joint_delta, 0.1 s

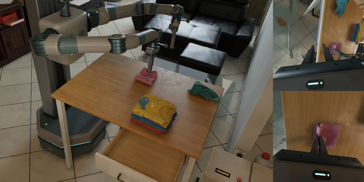R joints 99 -18 -99 61 -83 97 -101, 581 187 796, 5 -24 -97, -3 -97 24, 4. L joints 92 66 -78 83 -65 85 -144, 641 427 892, 15 -50 -85, 26 -81 52, 36. Torso joints 511. Base. Camera 1074 -1150 1728, -31 72 -62, 89 45 7

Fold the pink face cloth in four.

R498498503498499494501514 B500500500
